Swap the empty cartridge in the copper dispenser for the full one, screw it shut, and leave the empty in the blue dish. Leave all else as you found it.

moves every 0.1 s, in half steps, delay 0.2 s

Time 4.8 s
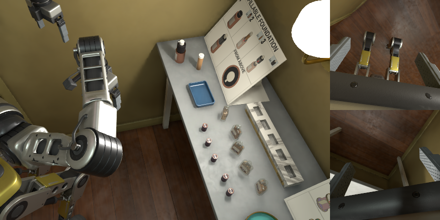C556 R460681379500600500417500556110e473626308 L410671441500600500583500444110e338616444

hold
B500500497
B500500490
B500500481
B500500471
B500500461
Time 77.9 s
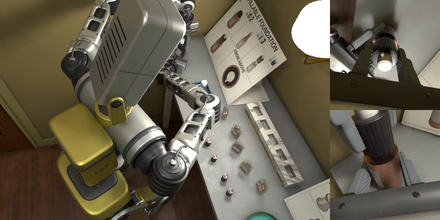C556 R531728483538526589592500461044e545687377 L529714479500600500599500515038e457654470

L498502500500608502500
L498502500500608502500
L496502503500606500500e496500501
L496502503500600500500
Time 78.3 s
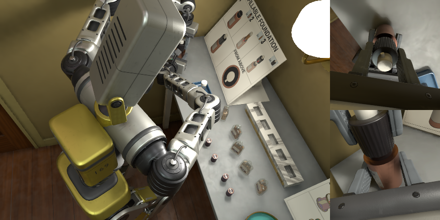C556 R531728483538526589592500461044e545687377 L529714479500600500580500439038e457656471

L496502503500564502500
hold
hold
hold
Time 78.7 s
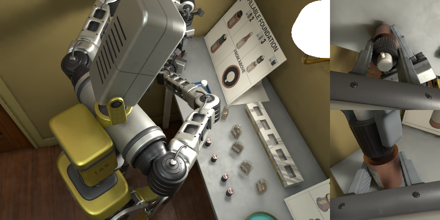C556 R530728483538526589592500461044e545686377 L529714479500600500534500406038e457656471

L496502503500500500514
L496502503500500502512
hold
hold
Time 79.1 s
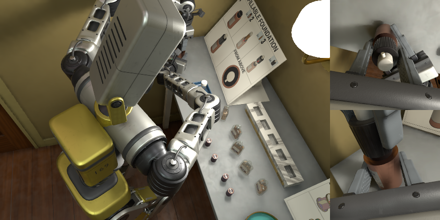C556 R531728483538526589592500461044e545686377 L529715480500600500533500406051e457656471

L500498500500474500500
L502498500500432498500
L502500500500402500500
L500500500500392500500
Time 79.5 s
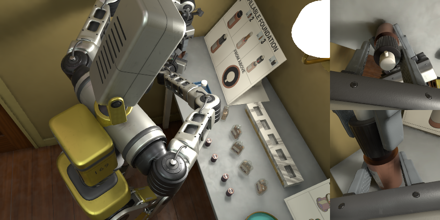C556 R531728483538526589592500461044e545687377 L529714479500600500554500416050e457656471

L500500500500390500500
L500500500500390500500e502488498
L500500500500392500500
L500500500500392500500
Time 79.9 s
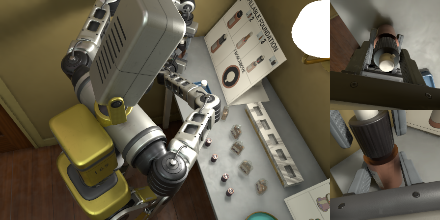C556 R531728483538526589592500461044e545686377 L529715479500600500598500480050e457655471

L500502500500390500500
L500500500500390500500
L500498500500392500500e502490498
L500500500500392500500
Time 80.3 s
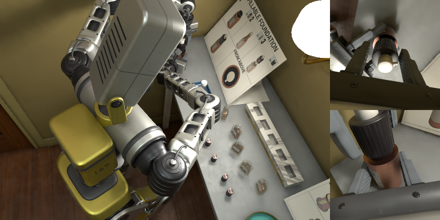C556 R531728483538526589592500461044e545686377 L529714479500600500582500557050e458654470

L500500500502390500500
L500500498500390500500
L502498500500390500500e499488496
L502500500500392500500
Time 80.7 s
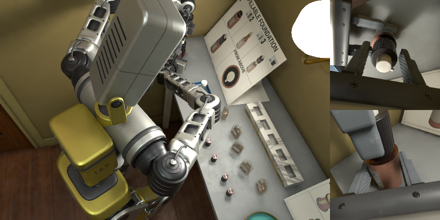C556 R531728483538526589592500461044e545687377 L529714479500600500516500599050e458652470

L500500500500392500500
L500500500500390500500
L500500500500390500500e501486496
L500500500500390500500
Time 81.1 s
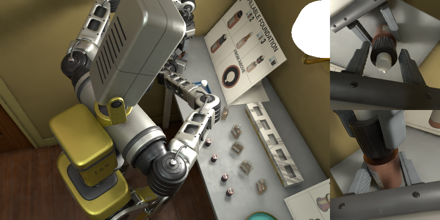C556 R531728483538526589592500461044e545687377 L529714479500600500440500580050e458650469

L500500500500392500500
L500500502500392500500
L500500502500390500500
L500500500500390500500
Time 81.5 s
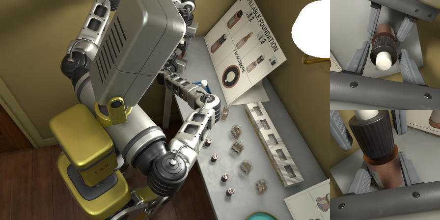C556 R531728483538526589592500461044e545687377 L529714479500600500401500512050e459648469

L500500500500392500500e503484493
L500500500500392500500
L500498500500390500500
L500500500500390500500
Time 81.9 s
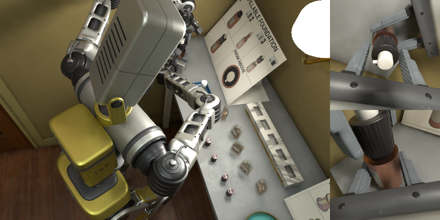C556 R531728483538526589592500461044e545687377 L529714480500600500423500437050e459645468

L500500500500416500500
L500500500500458500500
hold
hold
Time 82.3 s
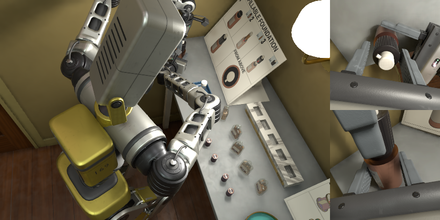C556 R531728483538526589592500461044e545687377 L529714480500600500471500404050e460643467

L500500500500500500460
L500500500500500500460
L500502502500500500462
hold
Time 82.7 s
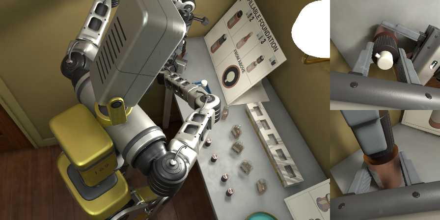C556 R531728483538526589592500461044e545687377 L529714479500600500471500404038e460643467

L500502500500524500500
L500502500500568500500
L500502500500598500500e499508504
L500502500500608500500
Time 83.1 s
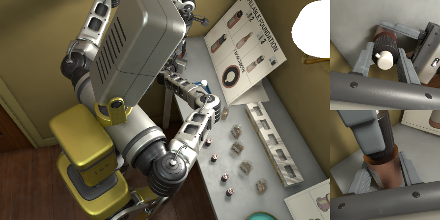C556 R531728483538526589592500461044e545687377 L529714479500600500451500413038e459644467

L500502500500610502500
L498502500500610502500
L498502500500610500500
L498502500500610500500
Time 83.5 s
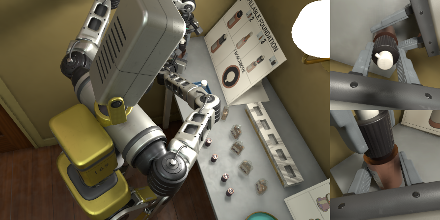C556 R531728483538526589592501461044e545687377 L529714479500600500403500475038e459647468

L500502500502610502500e500508502
L500500500502610502500
L498500500502610502500
L498502500502608500500
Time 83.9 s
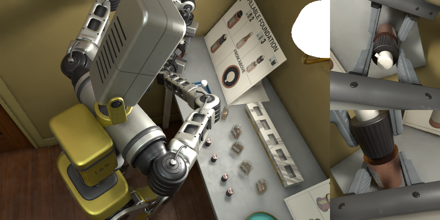C556 R531728483538526589592501461044e545687377 L529714479500600500415501553038e458649469

L498502500502608500500e498506502
L498502502502610502500
L498502502502610502500
L496502503500610500500
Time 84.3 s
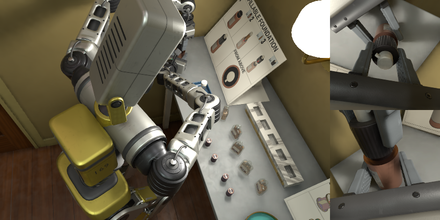C556 R530727483538526589592500461044e545687377 L529715479501600500479500598038e458651470

L496502503502610500500e500504502
L498502502502610500500
L498502502502608500500
L499502504500608500500
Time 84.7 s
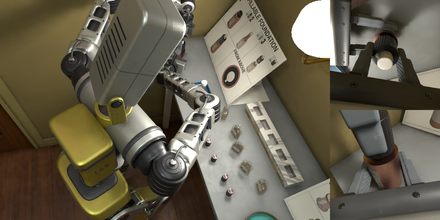C556 R530728483538526589592500461044e545687377 L529715479500600500557500582038e458653470

L499502504500610500500
L499502504502610500500
L499502504502610500500e498500500
L501502504500608500500
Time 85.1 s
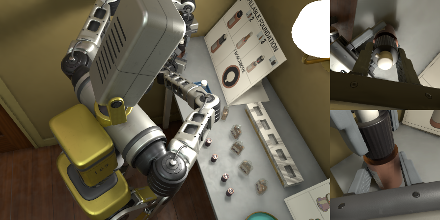C556 R530728483537527589592500461044e545686377 L529715479500600500599500516038e458655471

L501502504500608500500
L501502504500610498500
L500502502500610498500
L500502502500610500500
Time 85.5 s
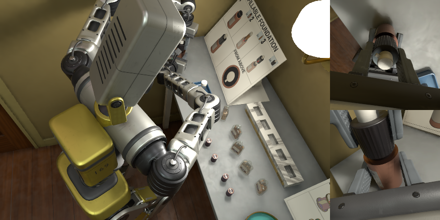C556 R531728483538527589592500461044e545686377 L529715479500600500580500440038e458656471

L500502502500586500500e500500500
L500502502500542498500
hold
L502502500500500500500
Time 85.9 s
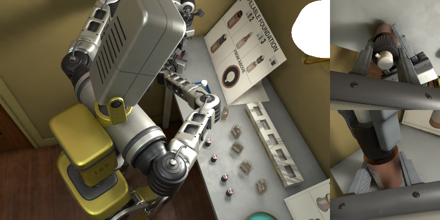C556 R531728483538526589592500461044e545686377 L529715479500600500533500405038e457656471

hold
hold
L500502502500500500514
L500502502500500500512
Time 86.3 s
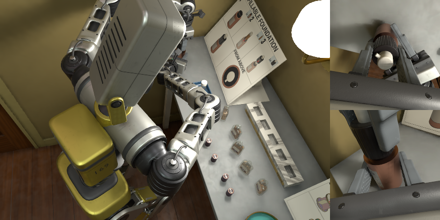C556 R531728483538526589592500461044e545686377 L529715479500600500532500405038e458656471

hold
hold
L500498498500474498500
L500498500500432498500
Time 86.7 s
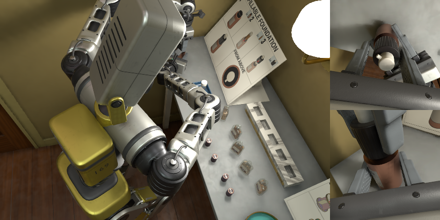C556 R531728483538526589592500461044e545687377 L529715479500600500532500405050e458657471

L500500500500402500500
L500500500500392500500
L500500500500390500500e502490498
L500500500500390500500
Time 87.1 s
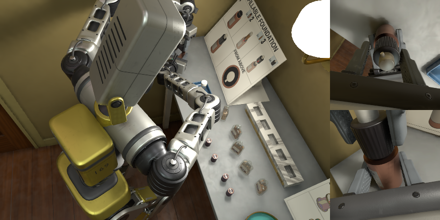C556 R531728483538526589592500461044e545687377 L529715479500600500581500442050e457656471

L502500500500390500500
L500500500500390500500
L500500500500392500500
L500500498500392498500e498488498
